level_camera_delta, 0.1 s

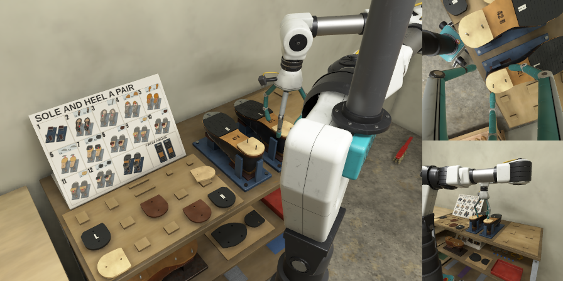R 222 654 902, -1 100 1, 30 -1 95, 89, tips 0 -51 200, 44 25 199, -44 25 199. Base. Camera 823, 0 62 78, 100 0 0

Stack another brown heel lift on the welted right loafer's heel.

R450485456500503500501i501501500m500500500
